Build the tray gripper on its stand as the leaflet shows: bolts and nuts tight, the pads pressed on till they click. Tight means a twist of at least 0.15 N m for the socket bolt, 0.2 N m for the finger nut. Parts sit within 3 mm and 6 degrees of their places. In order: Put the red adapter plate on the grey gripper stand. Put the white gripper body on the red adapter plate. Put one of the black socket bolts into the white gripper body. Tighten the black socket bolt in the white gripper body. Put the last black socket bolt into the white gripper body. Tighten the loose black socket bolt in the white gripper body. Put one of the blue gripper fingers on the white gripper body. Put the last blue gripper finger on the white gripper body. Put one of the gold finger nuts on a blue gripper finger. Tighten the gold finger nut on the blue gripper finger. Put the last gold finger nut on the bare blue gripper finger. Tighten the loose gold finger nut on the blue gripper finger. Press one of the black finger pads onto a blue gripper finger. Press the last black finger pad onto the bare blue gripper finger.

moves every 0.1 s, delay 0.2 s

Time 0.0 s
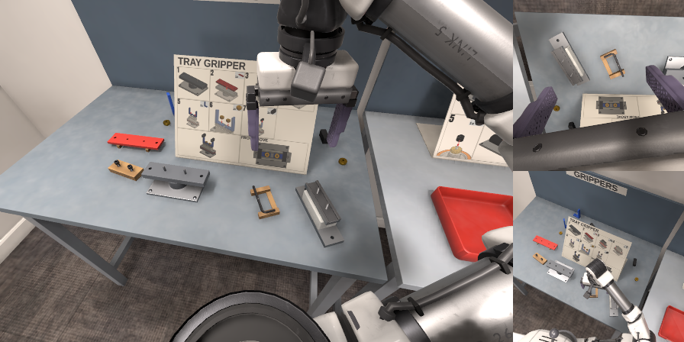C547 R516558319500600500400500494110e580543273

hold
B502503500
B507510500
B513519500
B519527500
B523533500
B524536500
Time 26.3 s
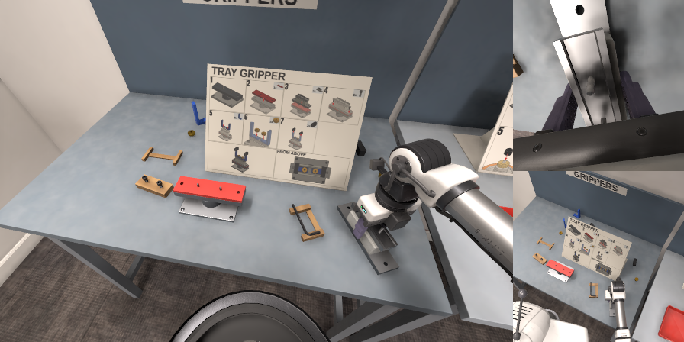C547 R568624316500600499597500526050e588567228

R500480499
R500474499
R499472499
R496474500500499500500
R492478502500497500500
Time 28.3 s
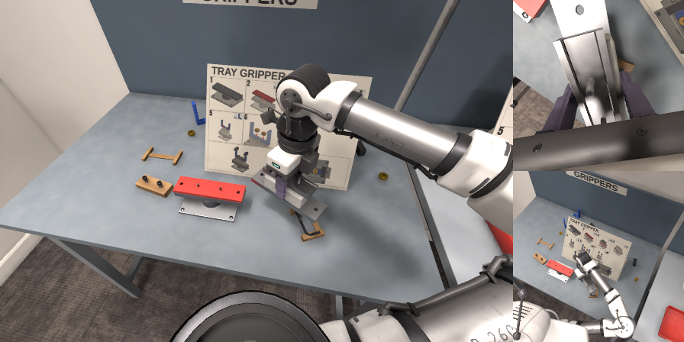C547 R515601332501600500563500577050e583550273

R464494510501487500500
R464496509501488500500
R464497508500489500500
R466499507500490500500
R467500506500490500500
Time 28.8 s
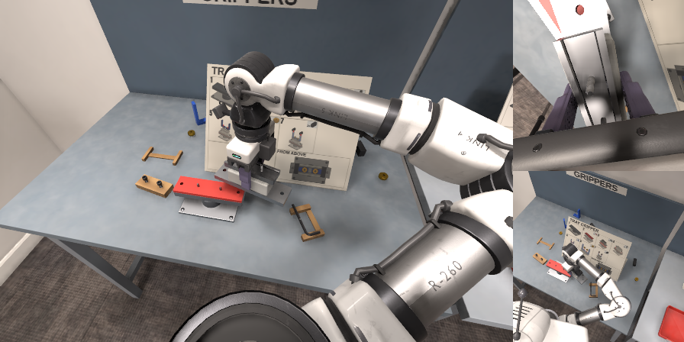C547 R494599338501600500542500591050e573547292

R468500506500490501500
R468500506500490501500
R470502506501491500500
R472502506501492500500
R478504505500493500500
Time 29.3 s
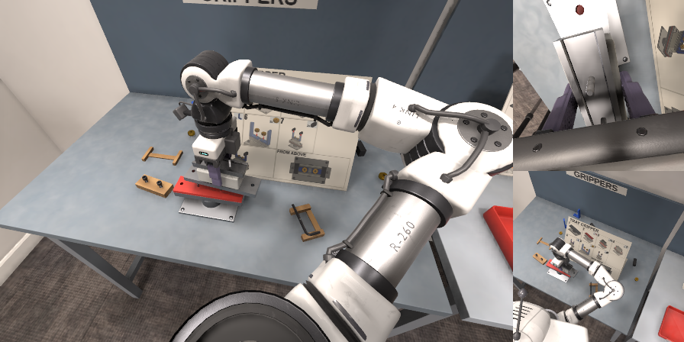C547 R479601341501600500527500596050e562547307

R486506504500495500500
R493507502
R497507500
R499505499
R500502500
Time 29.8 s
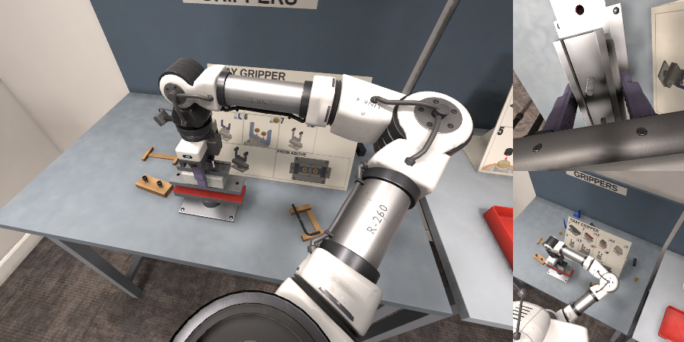C547 R472605343501600500520499598050e557548313

R500500500
hold
hold
hold
R500498499500500501500
hold
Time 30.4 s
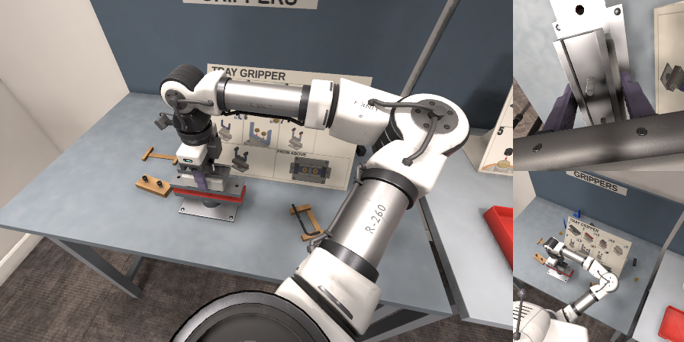C547 R472606343501600500520499598050e557549313

R500499499
R500500499
R501500498
R501500499
R500501500
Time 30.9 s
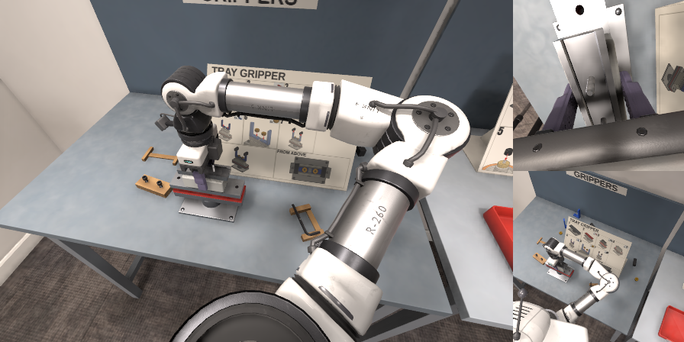C547 R472607343500600501520499598050e557550313

R500501500
hold
R499500500
R499500499
R500501499
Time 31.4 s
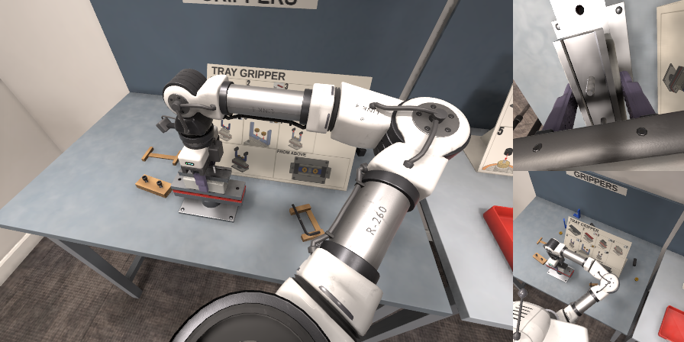C547 R472608343500600500520500598050e557550313

R500501499
R499502499
R499502499
R499503499
R500498500
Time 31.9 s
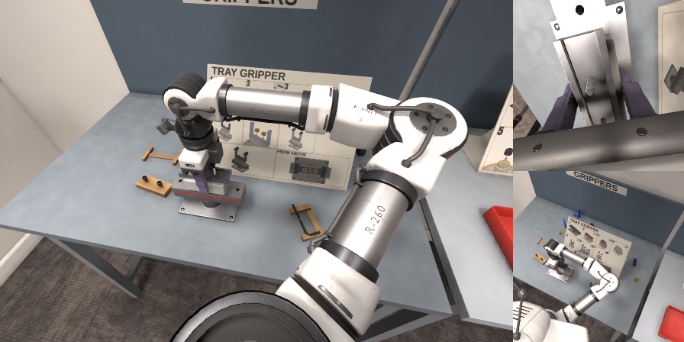C547 R472610343500600500520500598050e557551313

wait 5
R499498499
R499499499
R499500500
R500501500
R500502499
R500503499
R500504499
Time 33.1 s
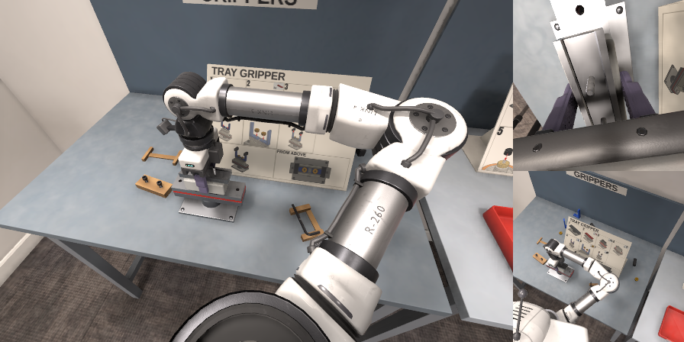C547 R472610343500600500520500598050e557551313

hold
R500505499
R500498500
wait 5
R500499499
R500501499
R500503499
hold
R500504499
hold
hold
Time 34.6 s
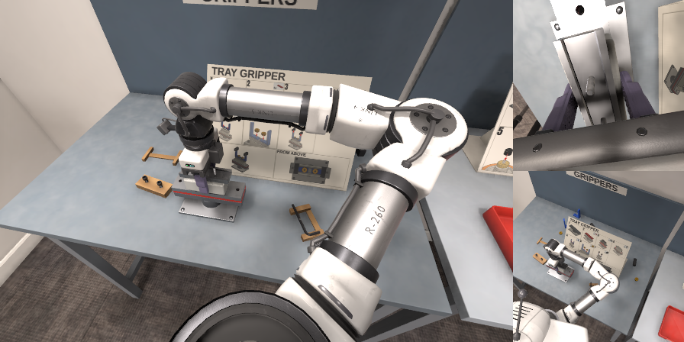C547 R472609343500600500520500598050e557551313

hold
hold
hold
hold
hold
hold
hold
R500502499
R500503499500500501518
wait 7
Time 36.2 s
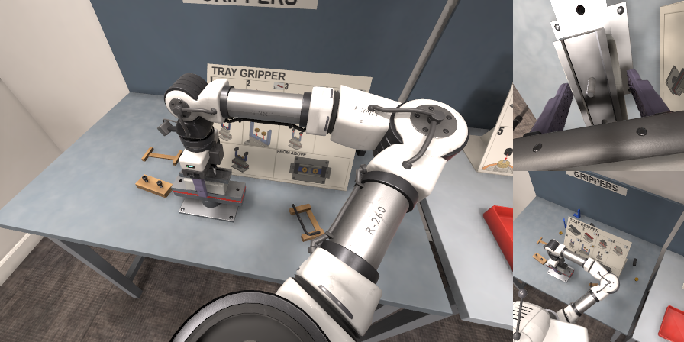C547 R472610343500600500520500598068e558551313

R500498500
R500494500
R498489501
R493485502
R485484503
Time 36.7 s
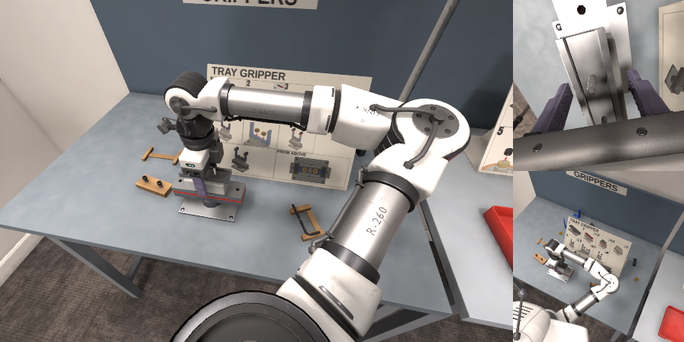C547 R471607343499600500520500598068e557550313

R476485505
R469487506
R465489507499500499500
R464492507
R466494507
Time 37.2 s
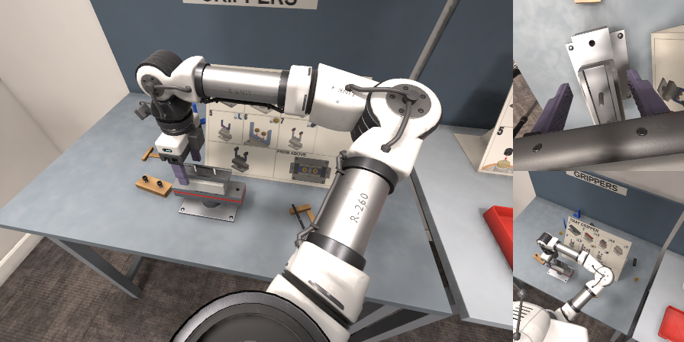C547 R459600345500600500520500598068e545545320

R475495505
R484497504
R493499502
R498500501
hold
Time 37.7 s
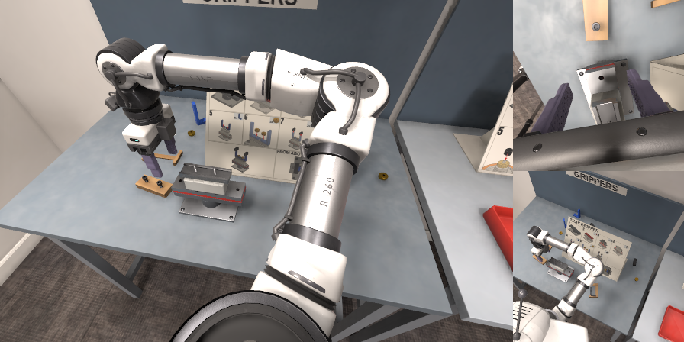C547 R447598348500600499520501598068e534544325

hold
R497503501501500500465
R493507502501500500462
R486513504
R480519507
R478524508
R479525507
